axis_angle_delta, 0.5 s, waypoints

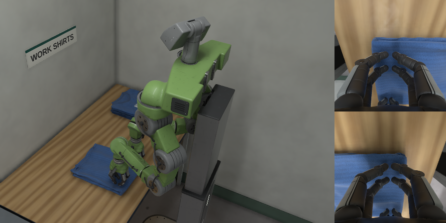R 285 -70 850, 0 0 -100, -100 0 0, 4, tips 18 -11 146, 18 9 146, -18 10 146, -18 -9 146. L 288 104 850, 1 0 -100, 100 0 1, 7, tips 18 11 147, 18 -12 147, -18 -11 147, -18 12 147. Base. Camera -308 1130 2195, 27 -76 -59, -91 -40 9

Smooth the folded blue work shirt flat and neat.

right position: 0.1 0.3 0.2; rotation: 0.00 0.01 -1.00 4.9; gripper: 2.9; thumb: 0.0 -1.5 0.0; index: 0.0 1.5 0.0; middle: 0.0 1.6 0.0; ring: 0.0 -1.6 0.0
left position: 1.2 0.1 0.5; rotation: -0.15 0.00 -0.99 4.6; gripper: 2.9; thumb: 0.0 1.4 0.0; index: 0.0 -1.4 0.0; middle: 0.0 -1.4 0.0; ring: 0.0 1.4 0.0
base: 0.0 0.0 0.0
